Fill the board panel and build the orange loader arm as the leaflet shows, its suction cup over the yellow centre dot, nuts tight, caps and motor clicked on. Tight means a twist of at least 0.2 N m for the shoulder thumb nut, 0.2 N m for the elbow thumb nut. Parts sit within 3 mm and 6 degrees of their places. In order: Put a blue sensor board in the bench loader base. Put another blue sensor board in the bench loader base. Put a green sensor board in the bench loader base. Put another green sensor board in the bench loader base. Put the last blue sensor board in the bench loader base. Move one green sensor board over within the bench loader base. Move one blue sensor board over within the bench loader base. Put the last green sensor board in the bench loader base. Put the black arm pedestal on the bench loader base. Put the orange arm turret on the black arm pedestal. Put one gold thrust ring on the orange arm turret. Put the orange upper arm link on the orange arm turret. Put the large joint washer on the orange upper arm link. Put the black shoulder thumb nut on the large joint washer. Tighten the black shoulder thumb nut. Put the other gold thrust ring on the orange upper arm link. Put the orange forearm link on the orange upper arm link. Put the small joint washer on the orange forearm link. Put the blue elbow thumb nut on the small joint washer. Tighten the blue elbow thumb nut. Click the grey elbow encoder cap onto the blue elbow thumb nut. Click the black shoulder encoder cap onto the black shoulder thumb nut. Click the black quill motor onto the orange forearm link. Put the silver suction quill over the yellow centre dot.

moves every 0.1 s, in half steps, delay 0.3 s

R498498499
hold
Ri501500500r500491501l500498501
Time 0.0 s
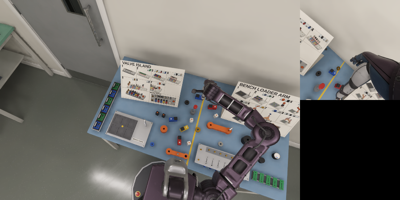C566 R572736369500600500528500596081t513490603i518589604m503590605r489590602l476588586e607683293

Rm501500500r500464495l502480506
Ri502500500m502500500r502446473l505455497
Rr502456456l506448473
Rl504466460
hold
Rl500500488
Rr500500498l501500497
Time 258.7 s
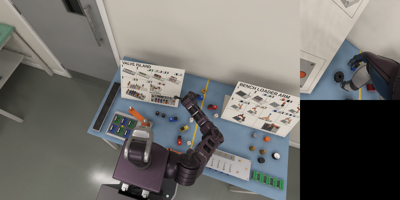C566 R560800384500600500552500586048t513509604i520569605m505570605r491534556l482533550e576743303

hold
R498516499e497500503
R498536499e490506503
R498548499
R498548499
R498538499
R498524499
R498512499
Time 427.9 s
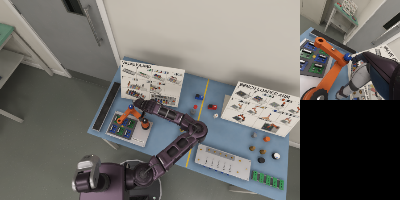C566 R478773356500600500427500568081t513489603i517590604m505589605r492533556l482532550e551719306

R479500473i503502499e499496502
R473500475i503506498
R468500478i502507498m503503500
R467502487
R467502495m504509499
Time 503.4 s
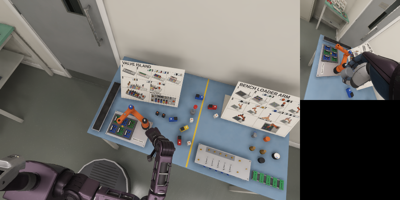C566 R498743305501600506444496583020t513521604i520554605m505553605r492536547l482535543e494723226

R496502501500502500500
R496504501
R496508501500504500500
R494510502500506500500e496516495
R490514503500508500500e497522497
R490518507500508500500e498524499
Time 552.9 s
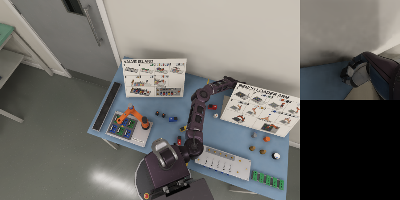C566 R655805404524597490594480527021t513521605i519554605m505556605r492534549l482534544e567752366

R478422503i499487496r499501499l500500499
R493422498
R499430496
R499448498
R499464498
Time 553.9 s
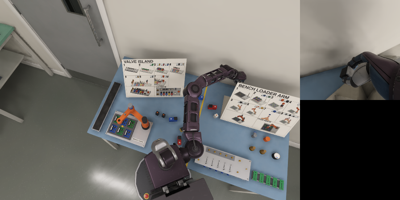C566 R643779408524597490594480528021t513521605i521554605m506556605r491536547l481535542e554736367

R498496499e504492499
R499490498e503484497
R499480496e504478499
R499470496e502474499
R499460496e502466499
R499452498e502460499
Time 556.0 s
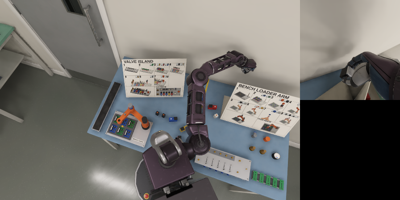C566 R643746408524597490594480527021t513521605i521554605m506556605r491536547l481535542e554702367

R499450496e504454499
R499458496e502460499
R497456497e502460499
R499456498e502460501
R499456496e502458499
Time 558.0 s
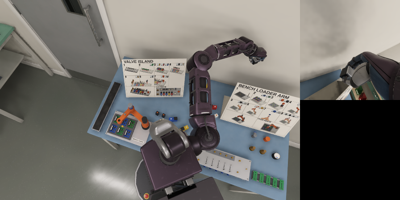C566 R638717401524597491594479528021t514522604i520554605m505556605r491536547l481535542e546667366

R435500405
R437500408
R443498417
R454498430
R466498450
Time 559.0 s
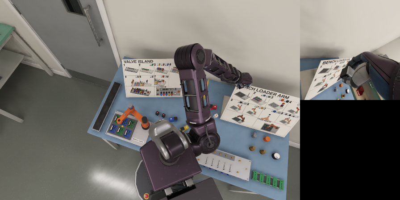C566 R614716366524597491594479528021t513521604i521554605m505556605r491536547l481535542e534634348

R498498499
R498490499e500492500
R498476499e502478499
R498460499e500464500
R498446499e494458500
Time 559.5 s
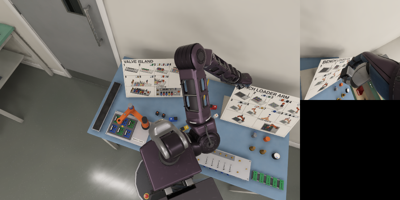C566 R614716366524597490594480527021t513521604i521554605m505556605r491536547l481535542e533634348

R499444496e494456500
R499448496e498456499
R498456499e502458499
R498460499e504458501
R498458499e502458501
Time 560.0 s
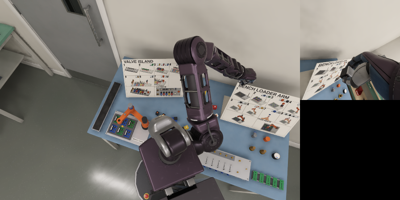C566 R614704366524597490594480527021t513521604i521554605m505556605r491536547l481535542e532624348

R498456499e501458502
R498460499e505458503
R497472497e514462504
Re511478503
hold
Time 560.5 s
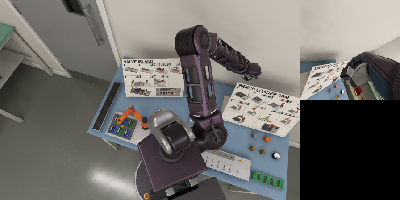C566 R614693366524597490594480527021t513521604i521554605m505556605r491536547l481535542e532613348

R499500498
hold
hold
R517502488e539486497
R541508477e579474493
R565516468e617468485
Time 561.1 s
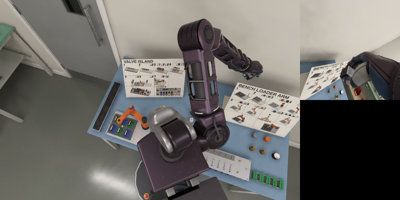C566 R614692366524597490594480527021t513521604i521554605m505556605r491536547l481535542e533610348

R579518463e629476477
R574518463e616488475
R559514467e592496478
R541508475e564500485
R524504484t503527490i497486494m500487495e543504489
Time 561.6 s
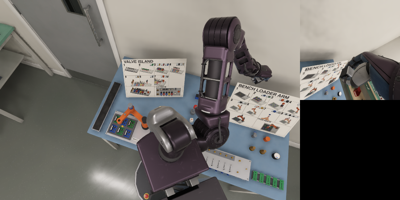C566 R628696360523597490594480527021t513521604i521554605m505556605r491536547l481535542e560604345

R510502493e522504496
Re510504499
hold
hold
hold
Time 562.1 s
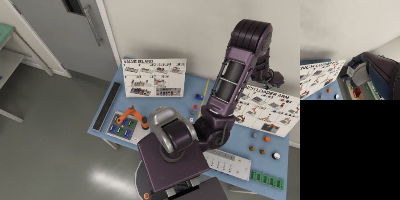C566 R637698356524597490594480528021t513521604i520554605m505556605r491536547l481535542e569604342

hold
hold
hold
R498498501
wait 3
B500502501
B501507505
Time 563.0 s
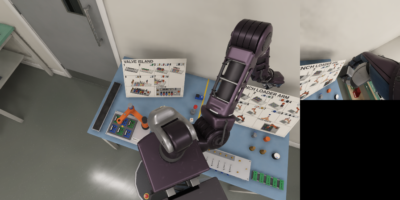C566 R637698356524597490594480527021t513521604i520554605m505555605r491536547l481535542e569604342

B503515510
B505524515
B506532519
B506539524
B507546529
R497498497 B508551533
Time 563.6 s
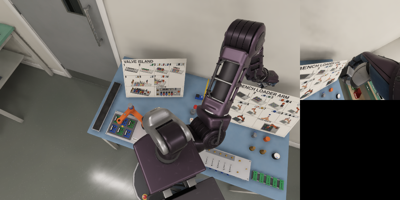C566 R629698358524597491593480530021t513521604i520554605m505556605r491536547l481535542e560604342

B509557536
Rt501527490i498486496m500488495 B510561538
B510565541
B510568543
B510570544
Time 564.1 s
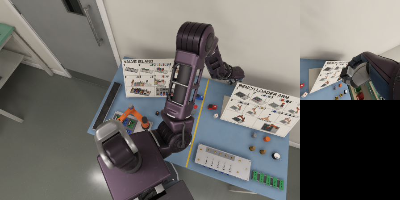C566 R591698364525597494589480540021t513521604i520554605m505555605r491536547l481535542e526604340

B510571544
B510570544
B511569543
R501500498500498500500 B511567543
B509563540
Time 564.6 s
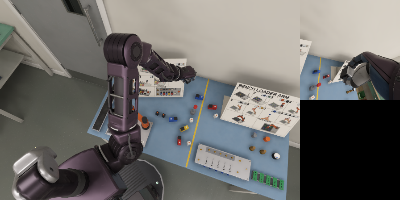C566 R537698365526597498582480554021t512521604i520554605m506556605r491536547l481535542e477604331

R501498498 B509559537
B509555534
B508549531
Rt504527490i498486495 B507543527
B506536523
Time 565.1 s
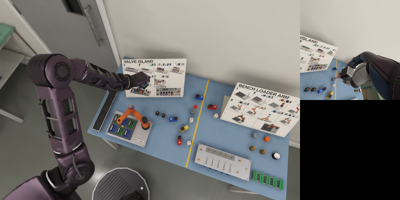C566 R481698357526597502571479568021t512521604i520554605m506556605r491536547l481535542e425604312

B505529518
B503520513
B502512508
hold
hold
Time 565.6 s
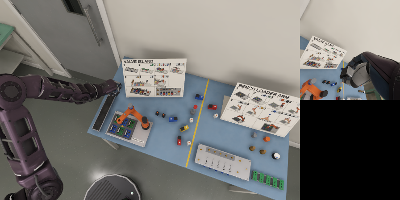C566 R454698349526597504565479573021t513521604i519554605m506556605r491536547l481535542e406604302

hold
hold
hold
hold
hold
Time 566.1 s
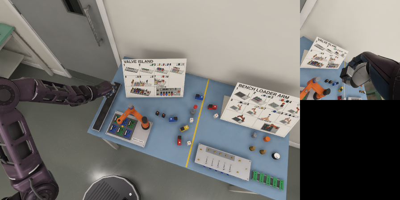C566 R451698348525597505564480574021t513521604i519554605m506556605r491536547l481535542e402604300

hold
hold
R499502498
R497508497e501510502
R497516497e500520500
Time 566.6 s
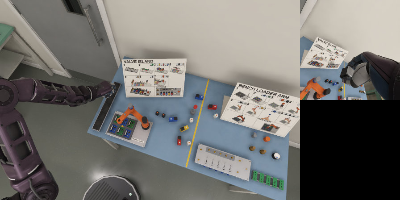C566 R451698348525597505564480574021t513521604i519554605m506556605r491536547l481535542e402604300

R499526496e500532500
R499536498e502540501
R499546498e503546503
R499552498e506552506
R499554498e506552506
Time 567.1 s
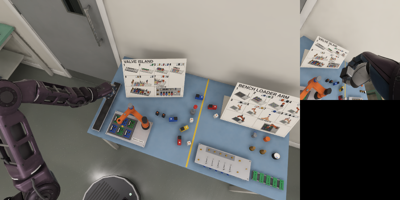C566 R451702348525597505564480574021t513521604i519554605m506556605r491536547l481535542e402610300

R499548496e503550503
R499544496e501548502
R497544497e501546502
R498542499e501546502
R499542498e502544501
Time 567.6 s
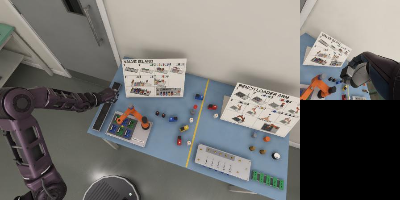C566 R451716348525597505564480574021t513521604i519554605m506556605r491536547l481535542e403622301

R499540498e500544500
R499542498e501546502
R499542498e501544502
R499540496e502544501
R499542496e502544501
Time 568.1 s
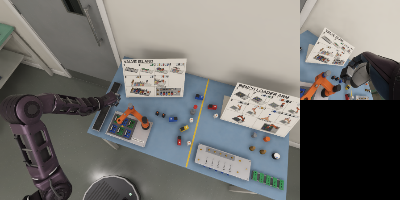C566 R451726348525597505564480574021t513521604i519554605m506556605r491536547l481535542e403631301

R499540498e500544500
R498542499e500544500
R498544499e501546502
R499544498e503546503
R499542498e501544502
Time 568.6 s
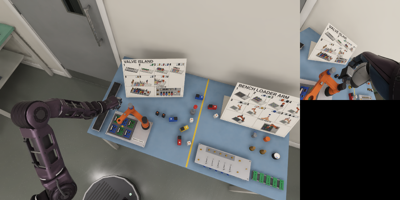C566 R451738348525597505564480574021t513521604i519554605m506556605r491536547l481535542e403645301

R499540498e500544500
R499540496e500544500
R499540496e500544500
R499540498e501544502
R499540498e500542500
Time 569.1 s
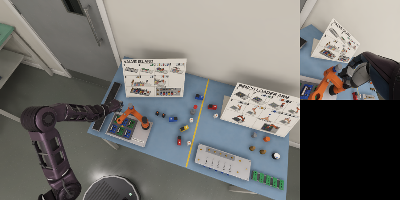C566 R451750348525597505564480574021t513521604i519554605m506556605r491536547l481535542e403656301

R499534498e497540497
R498522499e496532493
R498510499e497518497
Re501508502
R499500498
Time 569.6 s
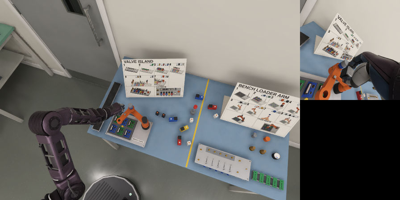C566 R451760348525597505564480574021t513521604i519554605m506556605r491536547l481535542e402666300

hold
hold
hold
R507512502500502500500
R516526505
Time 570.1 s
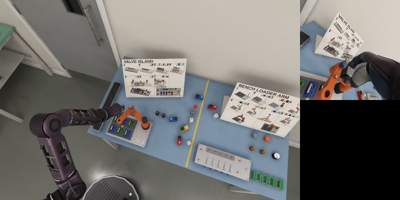C566 R451760348525597505564480574021t513521604i519554605m506556605r491536547l481535542e402667300

R519536509500504500500
R515538508
R507530504
R502520499
R499510498
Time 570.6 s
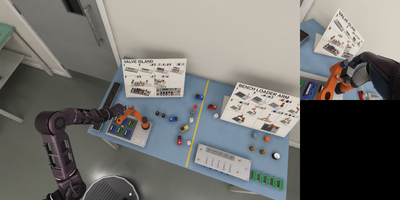C566 R453765349525597504565480573021t513521604i519554605m506556605r491536547l481535542e405670303

hold
hold
hold
hold
hold
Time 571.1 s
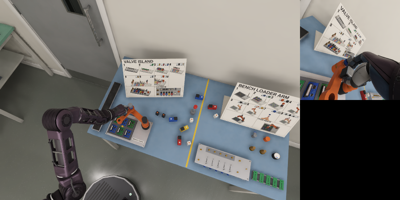C566 R455770350525597504565480573021t513521604i519554605m506556605r491536547l481535542e408674307

hold
R499500498499498498500
R501504498501494498500
R501508498502492499500
R499510498
R499510498
R499510498
R499510498
R499498498
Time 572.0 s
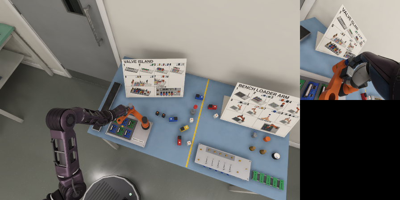C566 R455772350526596506562479575021t513521604i519554605m506556605r491536547l481535542e411674307

hold
hold
hold
hold
hold
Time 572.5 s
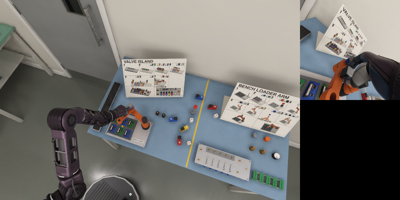C566 R455772350526596506562479575021t513521604i519554605m506556605r491536547l481535542e412674307

R498490499
R498482499
R498482499
R499492496
hold
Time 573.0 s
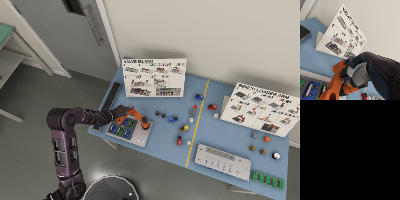C566 R455771350526596506562479575021t513521604i519554605m506556605r491536547l481535542e411673307

hold
hold
hold
hold
R499500498500498500500
R500504500500496500500
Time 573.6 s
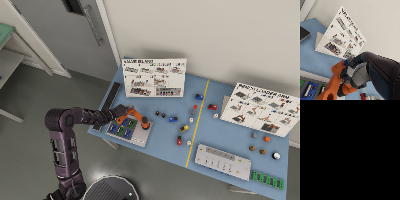C566 R455770350526596506562479575021t513521604i519554605m506556605r491536547l481535542e411673306

R502510499500496500500
R499512498
R499510498
R497510497
R499510498
R499498498
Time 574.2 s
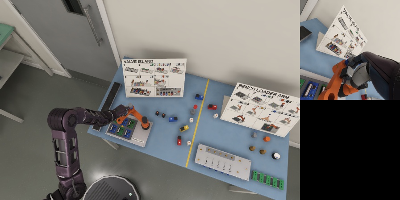C566 R455772350526596506561479577021t513521604i519554605m506556605r491536547l481535542e413674307

hold
hold
hold
Rt502527490i499487495m498487495
hold
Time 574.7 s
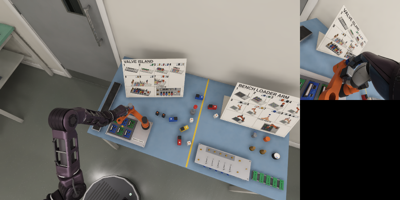C566 R455772350526596506561479577021t513521604i519554605m506556605r491536547l481535542e413674307

R499496498
R499488498
R498482499m501488495
R497484497
hold
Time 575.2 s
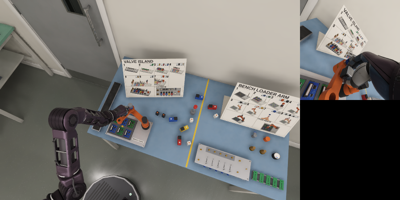C566 R455772350526596506561479577021t513521604i520554605m504556605r491536547l481535542e413674307

hold
hold
hold
hold
hold
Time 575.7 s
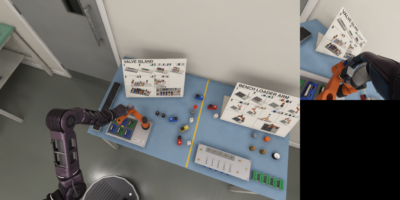C566 R455770350526596506561479577021t513521604i520554605m505556605r491536547l481535542e412672306

R499500498
R498504499500502500500
R495508497498504501500
R493508498
R495510497
R498510499
R499510498
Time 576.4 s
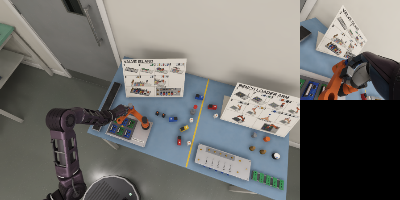C566 R455771350526597505562480576021t513521604i520554605m505556605r491536547l481535542e411674307

R499508498
R499498498
hold
hold
hold
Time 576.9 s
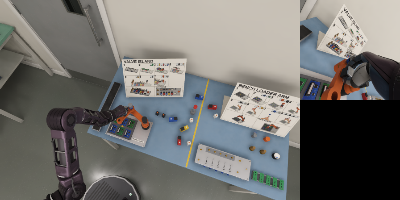C566 R454773350526597505562479576021t512522604i520554605m505556605r491536547l481535542e411675308

hold
hold
R499488498
R499480498
R499482498
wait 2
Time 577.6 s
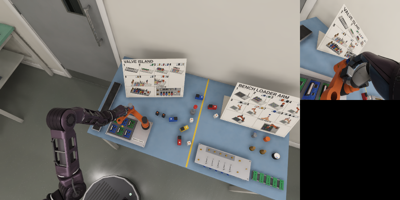C566 R454771350526597505562480576021t512521604i520554605m505556605r491536547l481535542e411673306

hold
Rt504527490
hold
hold
R499500498502504499500
R501504502502510499500
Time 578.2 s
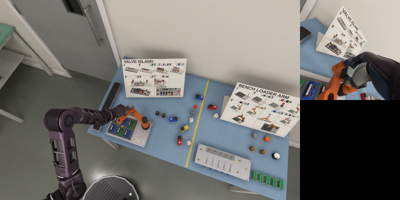C566 R454770350525597505562480576021t513521604i520554605m505556605r491536547l481535542e410673306

R499508502500510500500
R496510501
R498510499
R501512498
R501510498
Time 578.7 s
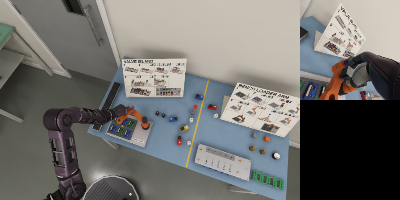C566 R454771351526597504566480572021t513521604i520554605m505556605r491536547l481535542e407675308

R499498498
hold
hold
hold
hold
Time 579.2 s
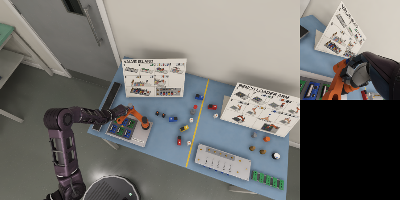C566 R454772351526597504566479572021t513521604i520554605m505556605r491536547l481535542e408676308

hold
R499490498
R499480498
R499482496
R499492496
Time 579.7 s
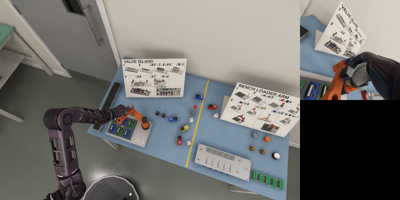C566 R455772351526597504566480572021t514521604i520554605m505556605r491536547l481535542e407675308

hold
hold
Rt501527490m499488496
hold
hold
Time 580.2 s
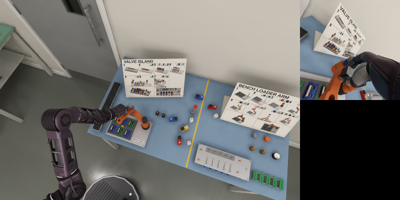C566 R455770351526597504566480572021t514521604i520554605m505556605r491536547l481535542e407674307

R499500496
R500504494501496498500
R500508492502494499500
R500510494500496500500
R501510496
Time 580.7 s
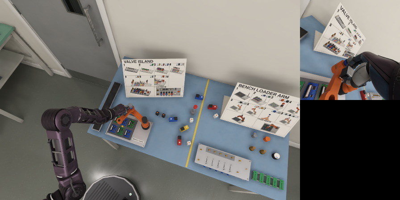C566 R455770350526596504566479572021t512522604i520554605m505556606r491536547l481535542e408674307

R499510498
R498510499
R499498498
R499498498
Rt504526490
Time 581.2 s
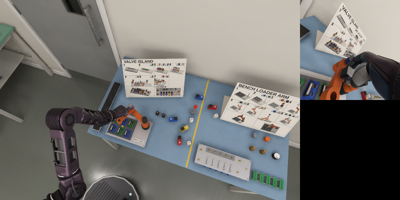C566 R455772350526596505564479574021t512522604i520554605m505556606r491536547l481535542e410675308

hold
hold
hold
R498498499
R498488499
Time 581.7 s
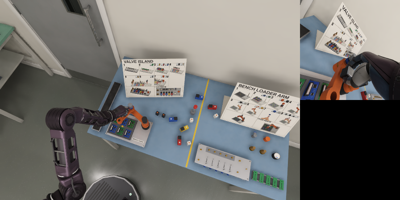C566 R455772350526596505564479574021t512522604i520554605m505556606r491536547l481535542e410675308

R499480498
R499484498
R499492498
hold
hold
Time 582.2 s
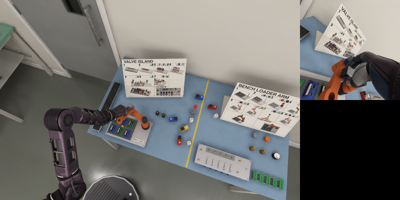C566 R455770350526596504564479574021t513522604i520554605m505556606r491536547l481535542e409674307

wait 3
R498500499500502500500
R494504500500506500500
R494508502500508500500
R494510502
R498510499
